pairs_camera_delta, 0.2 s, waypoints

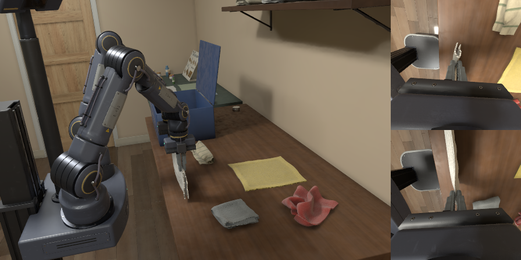R -50 142 1313, 8 94 33, 97 -14 18, 5. L -96 76 1509, 8 94 33, 97 -14 17, 4. Base. Camera 711, -8 -94 -33

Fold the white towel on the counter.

R: position x=+0 y=+0 z=+0 rotation rx=+0.0 ry=+0.0 rz=+0.1 grip=-3 | L: position x=+0 y=+0 z=+0 rotation rx=+0.0 ry=-0.1 rz=+0.0 grip=-3 | base forward=+0 left=+0 turn_left=+0.0
